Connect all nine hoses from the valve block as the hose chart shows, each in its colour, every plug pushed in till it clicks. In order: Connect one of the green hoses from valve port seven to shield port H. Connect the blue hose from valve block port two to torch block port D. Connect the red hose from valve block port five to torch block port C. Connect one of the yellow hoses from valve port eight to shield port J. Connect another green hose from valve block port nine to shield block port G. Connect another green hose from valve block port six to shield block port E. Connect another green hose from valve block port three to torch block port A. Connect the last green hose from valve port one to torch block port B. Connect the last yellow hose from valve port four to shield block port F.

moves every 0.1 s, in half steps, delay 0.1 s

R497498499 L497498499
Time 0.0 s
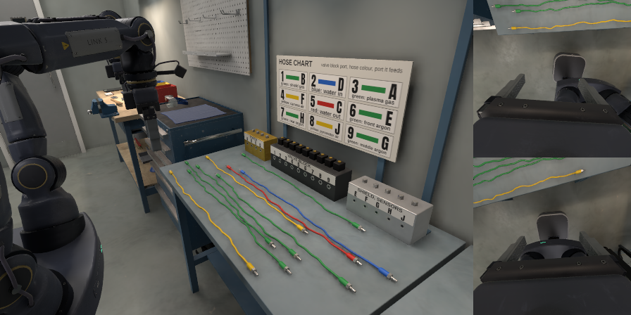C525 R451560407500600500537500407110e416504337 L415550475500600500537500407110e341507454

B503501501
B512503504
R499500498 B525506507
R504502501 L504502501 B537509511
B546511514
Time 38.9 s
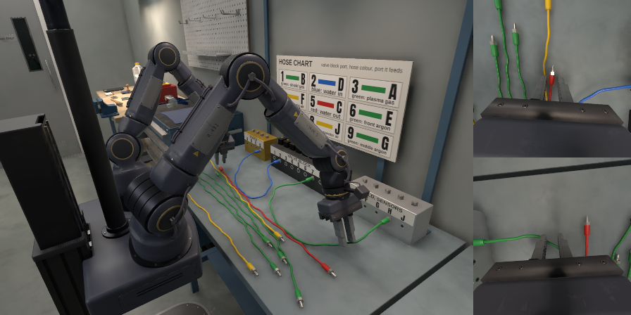C525 R570637397517594470413500450022e506524405 L477637539487594531593500537022e440518505

hold
R496480499
R493460498
R487440492
R477438480
R459462465500502500500
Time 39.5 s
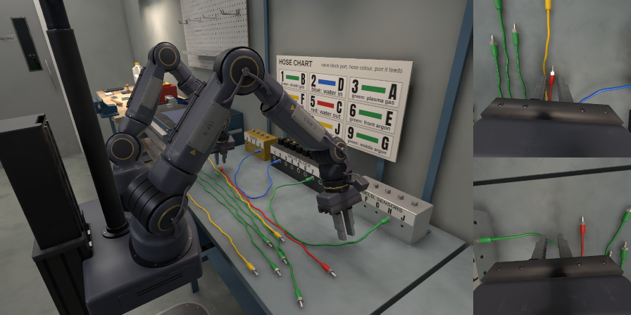C525 R568628397517594470413500450022e500518400 L477637539487594531593500537022e440518505

R443494456
R444518458
R451528466500502500500
R464536474
R475538483
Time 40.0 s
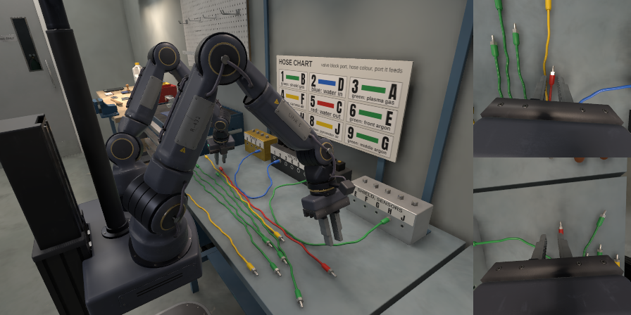C525 R555629387517594470413500451022e495514397 L477637539487594531593500537022e440519505

R485538488
R491532492
R497516497500502500500
R497506499
hold
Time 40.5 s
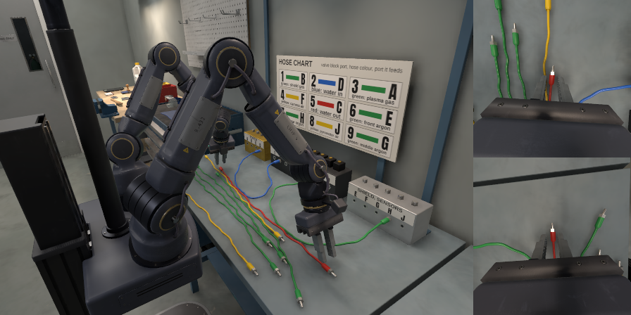C525 R553637385517594470412500452022e499517399 L477637539487594531593500537022e440518505

hold
R497508499 L502504499497500511500
R497518499e516512503 L504512501492502522500
R498524501 L504516501489502529500
R501522502 L502514499488502527500
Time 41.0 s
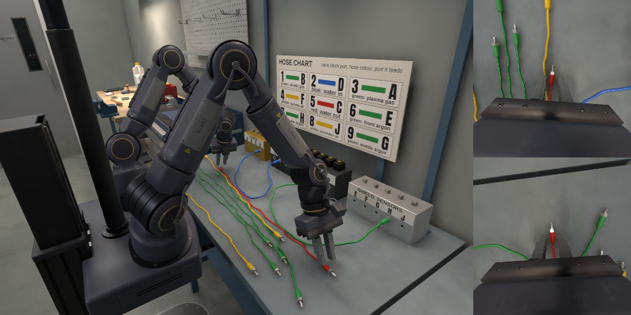C525 R553640385516594470412500452022e500518400 L477638540478593528593511536022e443521506

R498520501 L499516498491502522500
R497518499 L497520497493502517500
R497514499 L495518497
R497510497 L494514500
R497506497 L494508500500500500500
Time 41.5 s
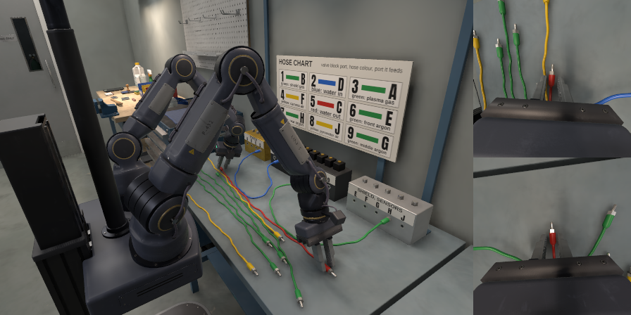C525 R553645385516594470412500452022e504522403 L477643539464590523590527534022e452529510

R499504498 L495506497
R499504498 L497504499
R497504499 L498504501
R497504499500500500478 L498504501500500500478
hold
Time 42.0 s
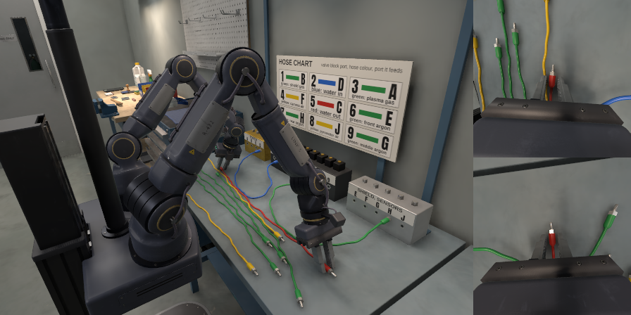C525 R553646385517594470412500452022e504522403 L477644539464590523590528534022e452529510

hold
hold
hold
hold
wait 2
R511484507 L508486504
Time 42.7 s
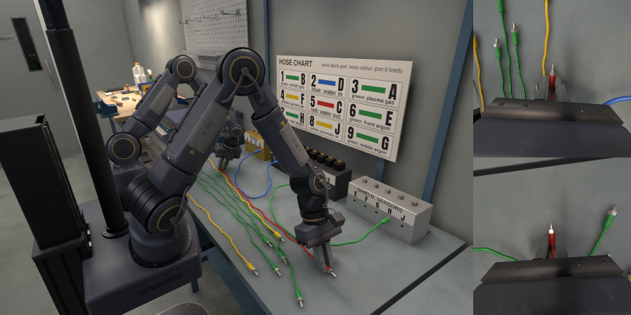C525 R553646385516594470412500453012e504522403 L477644539464590523590528534012e453530510

R522460516 L518470511
R536438526 L532454519
R545428533 L542448526e498502507
R556426540 L556446536e508512510
R563436542 L565452542e518524511
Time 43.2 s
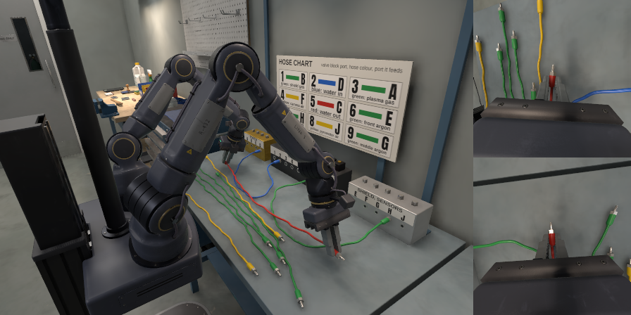C525 R561633391516594470412500452012e501518399 L485635544464590522590528534012e452530511

R573446547 L572458545
R577456548500498500500 L572466544
R577460552500490500500 L561472537501508497500
R572460556500480500500 L549474526501514496500
R558462565499472498500 L535478516498522494500
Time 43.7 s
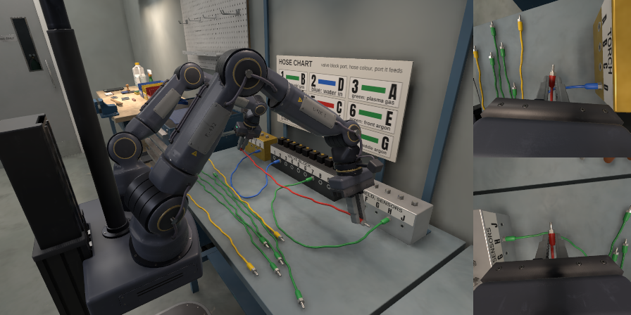C525 R579621402516594470413499450012e505523402 L502626554464591523591528532012e458537512

R539468573499466498500 L522484509498528494500
R510478585500462500500 L517486507500532494500
R483486588502462499500 L513484502497532492500
R460496583502462499500 L509482495497532492500
R446502577500462500500 L505482490497532492500
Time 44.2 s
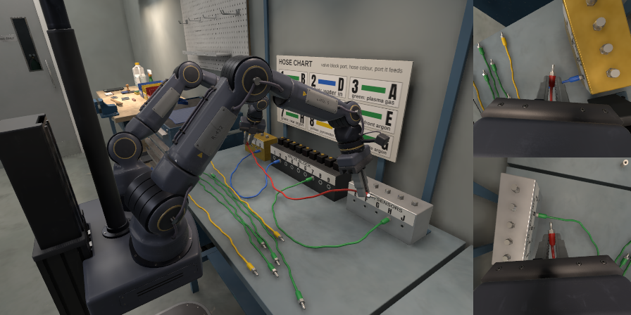C525 R586614425526594477435500424012e505524408 L509621557477593529597522505012e455534512

R441504577500462500500 L499486484497532492500
R444504578502462499500 L492490484498532494500
R443504576502464499500 L489498487498530494500
R441504577500464500500 L490504491497530492500
R437506576500462500500 L491512499497532492500
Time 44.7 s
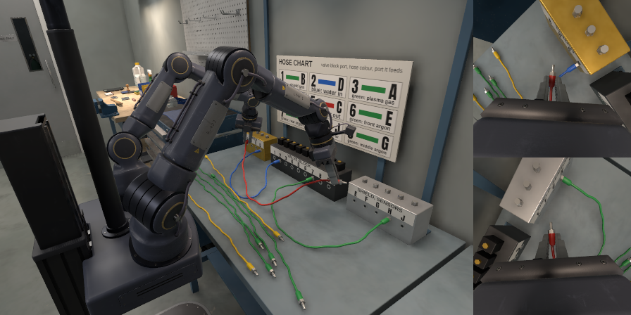C525 R573615443532594487461500408012e499521410 L509619553490594532596517479012e448528512

R438510573501462502500 L496516506498532494500
R438510573501462502500 L499516511498530494500
R440508573500464500500 L500514513497530492500
R439512577502462499500e494506519 L499516511497532492500
R443514576502464499500e499510522 L501514510497532492500
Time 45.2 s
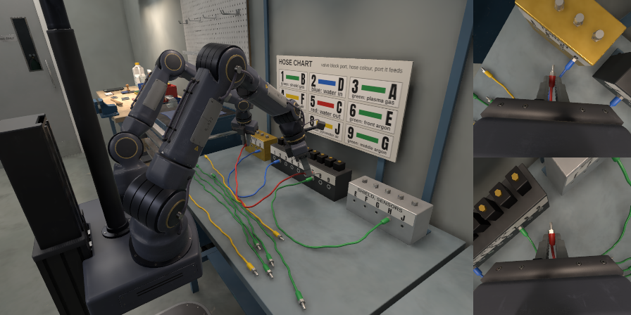C525 R556618466534594499498500400012e494520416 L508624556507595530586510450012e440526517

R445512575500464500500 L504514511498532494500
R445510575500462500500 L504514511498530494500
R449516574500462500500 L501516510497530492500
R458524571501464502500 L499516509497532492500
R482534559503468501500 L499514511497532492500
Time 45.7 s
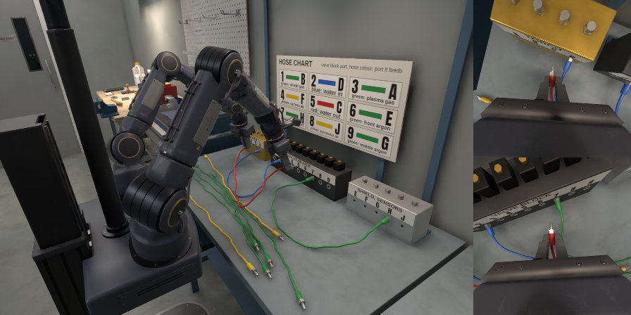C525 R542622487533594511532499405012e493524423 L509628559520595524568504427012e435528524

R506540549502472499500 L502514512498530494500
R523542532502480499500 L503516514498524494500
R528536516500490500500 L504518513499518496500
R527528504500496500500 L502516512499510498500
R522522501 L499514511
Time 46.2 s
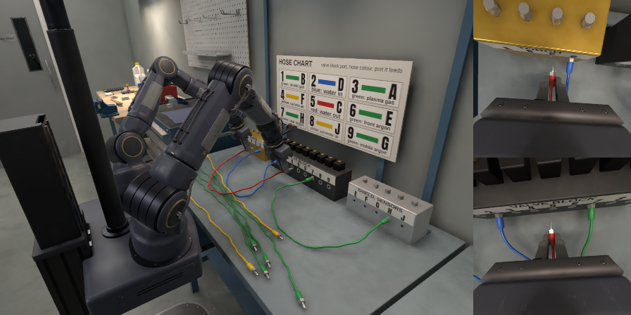C525 R545633497530594516549500413012e500533429 L510633563529594517550500414012e431534531

L500506506
R503502497 L498502501
hold
hold
hold
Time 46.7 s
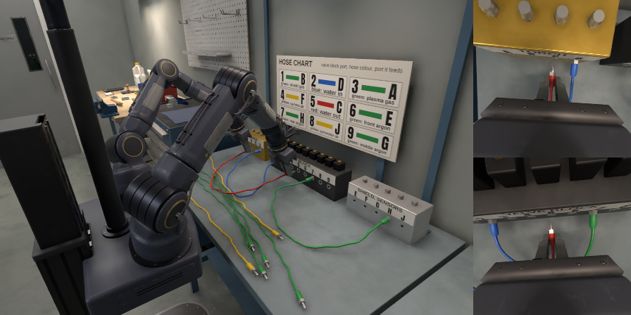C525 R547635497530594517549500413012e501534429 L510635564529594517550500413012e431535531

hold
hold
R499498496
hold
hold
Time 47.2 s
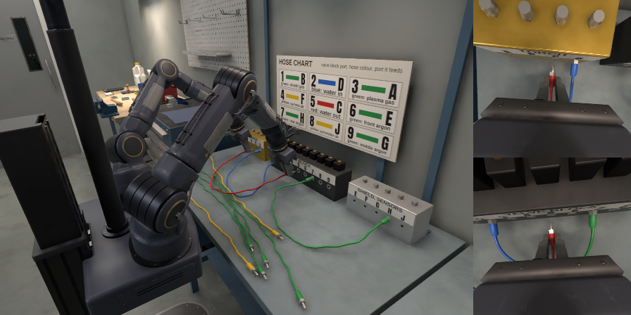C525 R548635497530594517549500413012e501534429 L510635564529594517550500413012e431535531

hold
hold
hold
hold
hold
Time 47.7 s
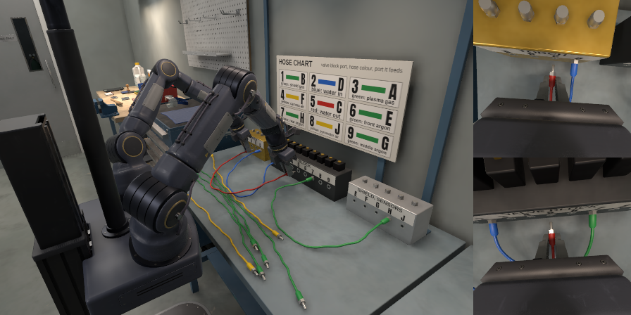C525 R548635497530594517549500413012e501534429 L510635564529594517550500413012e431535531

hold
hold
hold
hold
hold
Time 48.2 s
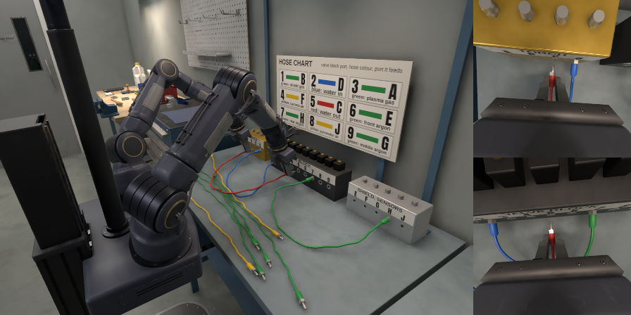C525 R548635497530594517549500413012e501534429 L510635564529594517550500413012e431535531

hold
hold
hold
hold
hold
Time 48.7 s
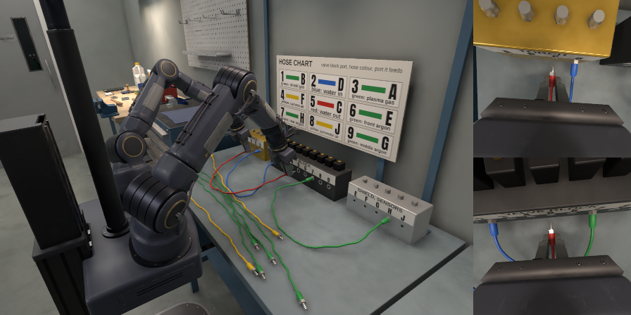C525 R548635497530594517549500413012e501534429 L510635564529594517550500413012e431535531

hold
hold
R508496499 L506492500
R515496501 L511488503
R516498503 L513492502
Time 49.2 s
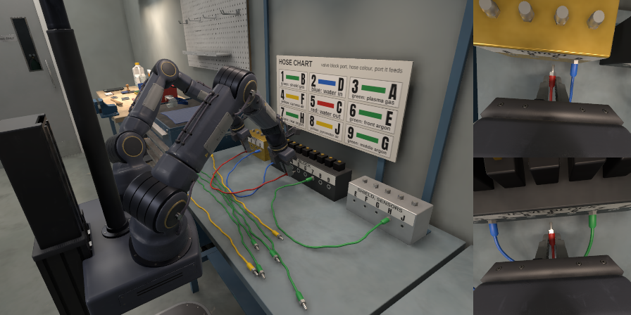C525 R549635497530594517549500413012e502535429 L511634565529594517550500413012e432535531

R512498504 L511496503
R512498504 L509498503
R511500503 L509498503
R509498503 L507498502
hold
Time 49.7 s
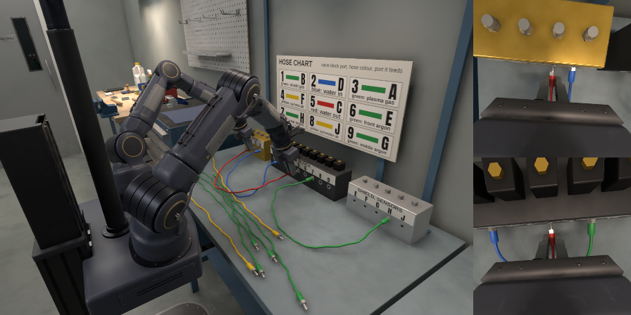C525 R551635498529594516550500413012e503537430 L513634566529594517550500413012e433536532

hold
hold
hold
hold
hold
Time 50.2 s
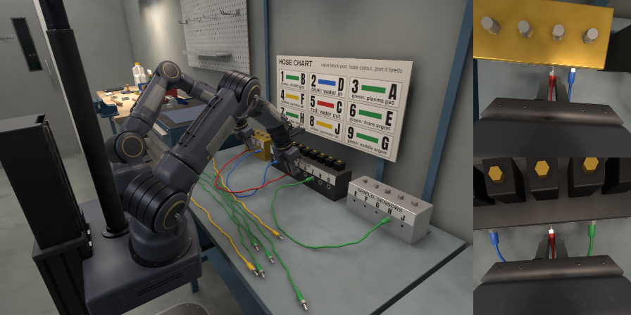C525 R552635499529594516550500413012e504537430 L514634566529594517550500413012e434537532

hold
hold
hold
hold
hold
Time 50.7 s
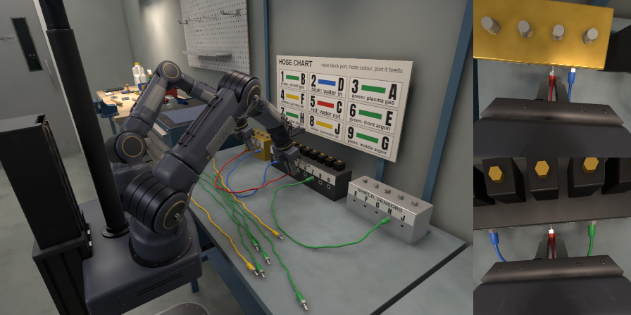C525 R552635499529594516550500413012e504537430 L514634566529594517550500413012e434537532

hold
hold
hold
hold
hold
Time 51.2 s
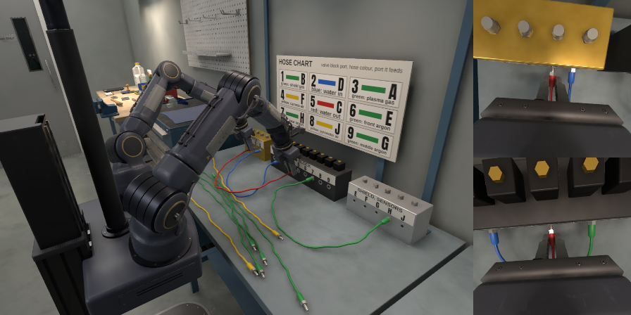C525 R552635499529594516550500413012e504537430 L514634566529594517550500413012e434537532

hold
R512496504 L509498503
R522496508 L517498507
R524496509 L522498508
R523496507503500497500 L520498508
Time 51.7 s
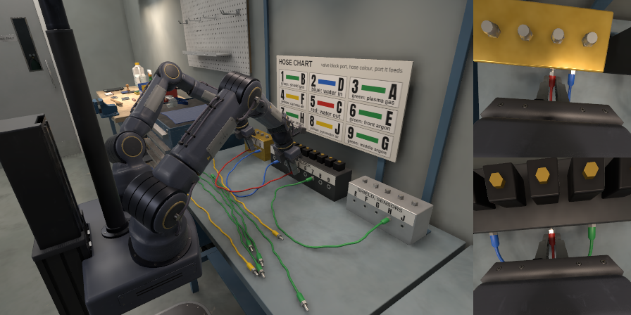C525 R553635499528595516550500413012e505539431 L515634567528594516550500413012e435538532

R523496507 L520498510
R520498504 L517498507
R516496503 L511498503e497506505
R511496501 L506498500
R506498498 L501498497
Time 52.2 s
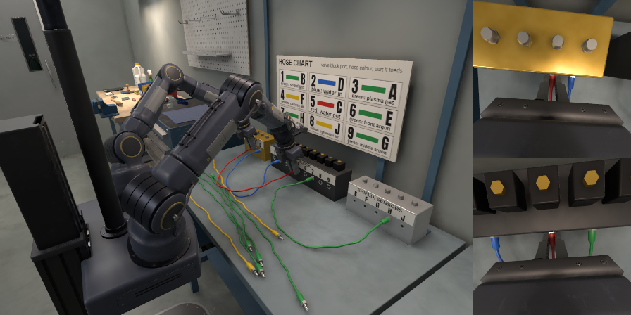C525 R554635500528595516550500413012e505540431 L516634567528595516550500413012e436540533

R501498497 L499498496
R501498496 L498496494
hold
hold
hold
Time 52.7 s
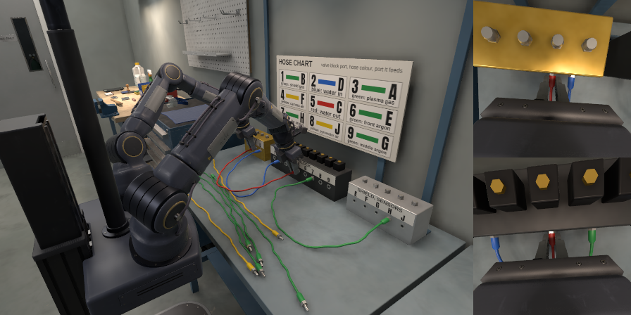C525 R554635500529594517550500413012e505539430 L516634567529594517550500414012e435539533

hold
hold
hold
hold
hold
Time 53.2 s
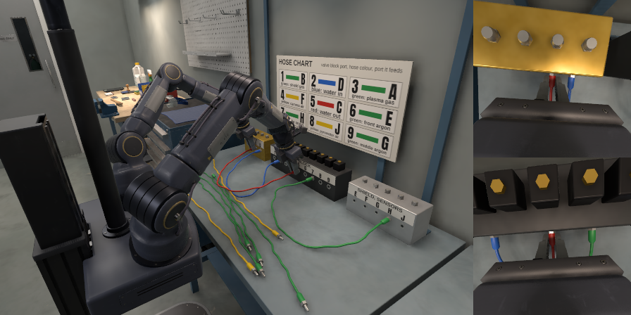C525 R554635500529594517550500413012e505539430 L516634567529594517550500414012e435538533

hold
hold
hold
hold
hold
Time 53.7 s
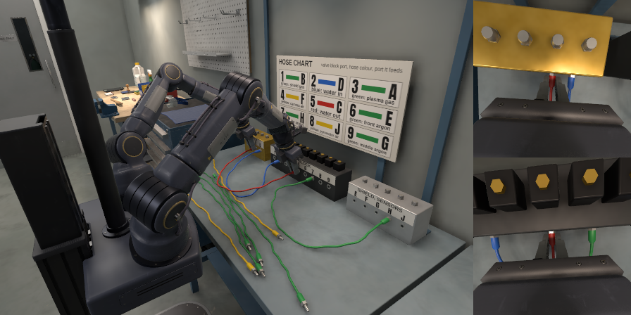C525 R554635500530594517550500413012e504539430 L516634567529594517550500414012e435538533

hold
hold
hold
hold
hold
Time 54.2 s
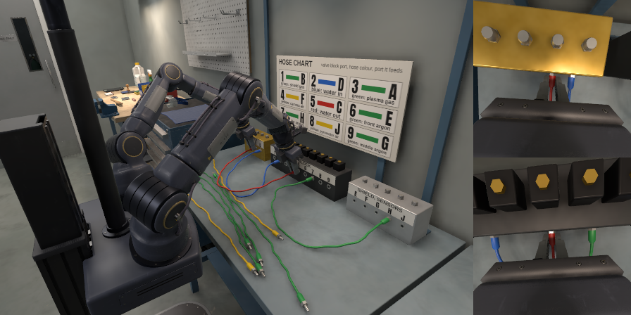C525 R554635500530594517550500413012e504539430 L516634567529594517550500414012e435538533

hold
hold
hold
hold
hold
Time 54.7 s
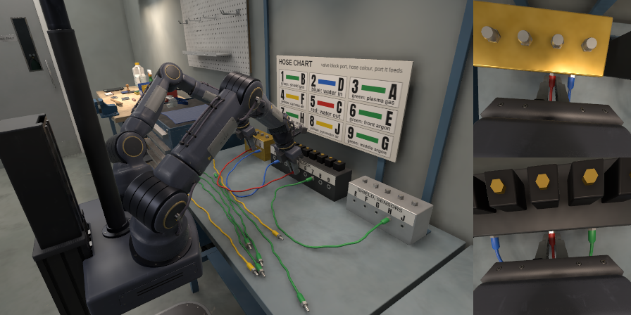C525 R554635500530594517550500413012e504539430 L516634567529594517550500414012e435538533

hold
hold
hold
hold
hold
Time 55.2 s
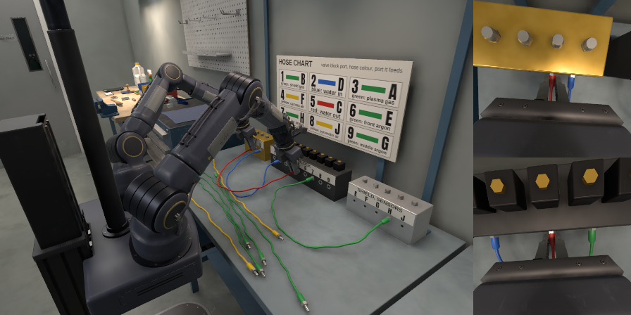C525 R554635500530594517550500413012e504539430 L516634567529594517550500414012e435538533

hold
hold
hold
hold
hold
